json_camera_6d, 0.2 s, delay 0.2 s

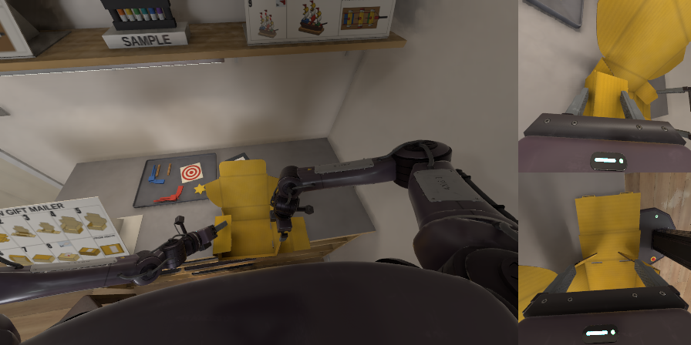R 84 209 702, 0 58 82, 9 81 -57, 110. L -167 220 707, 45 -12 89, 79 -41 -46, 59. Base. Head -9 54. Camera 1589, 0 -58 -82
{"right": {"position": [0.084, 0.209, 0.702], "rotation": [0.996, -0.075, 0.052, 0.092, 0.814, -0.574], "gripper": 0.110}, "left": {"position": [-0.167, 0.220, 0.707], "rotation": [-0.415, -0.906, 0.085, 0.793, -0.406, -0.455], "gripper": 0.059}, "base": [0.000, 0.000, 0.000], "head": [-0.150, 0.950]}

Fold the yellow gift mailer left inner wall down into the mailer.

{"right": {"position": [0.085, 0.216, 0.704], "rotation": [0.996, -0.074, 0.052, 0.091, 0.814, -0.574], "gripper": 0.098}, "left": {"position": [-0.167, 0.222, 0.708], "rotation": [-0.411, -0.907, 0.088, 0.795, -0.404, -0.452], "gripper": 0.058}, "base": [0.000, 0.000, 0.000], "head": [-0.151, 0.950]}
